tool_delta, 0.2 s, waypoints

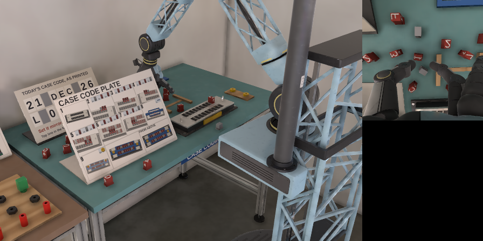R -160 762 1621, -14 98 15, 75 0 67, 34, tips 0 -29 176, 30 125 157, 0 28 178, -30 124 157. Base. Camera 830, 0 48 88, 100 0 0

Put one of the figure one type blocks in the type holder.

R510487504498501510501t500500500i500500500m500500500r500499500 B500500500
